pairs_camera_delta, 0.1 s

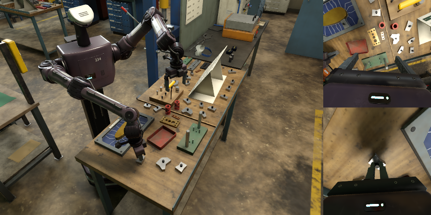R -113 264 1152, 11 74 66, -39 -58 72, 12. L 79 -124 1219, 2 77 63, 82 -37 44, 110. Base. Camera 1826, -2 -77 -63

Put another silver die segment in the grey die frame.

R: position x=+0 y=-8 z=-6 rotation rx=+0.0 ry=-0.9 rz=-1.3 grip=-12 | L: position x=+0 y=+0 z=+0 | base forward=+0 left=+0 turn_left=+0.0
